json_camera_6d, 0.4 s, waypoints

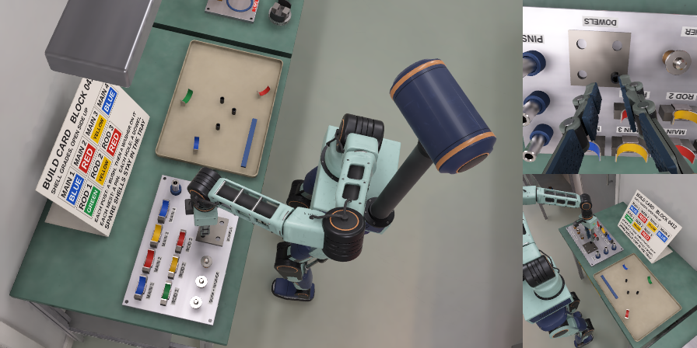R -162 144 1624, -10 42 90, 11 91 -41, 26. Base. Camera 1641, 10 -42 -90
{"arm": {"position": [-0.162, 0.144, 1.624], "rotation": [0.989, -0.059, 0.135, 0.109, 0.907, -0.406], "gripper": 0.026}, "base": [0.000, 0.000, 0.000]}

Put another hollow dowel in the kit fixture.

{"arm": {"position": [-0.157, 0.057, 1.634], "rotation": [0.989, -0.059, 0.133, 0.109, 0.907, -0.407], "gripper": 0.026}, "base": [0.000, -0.001, -0.001]}
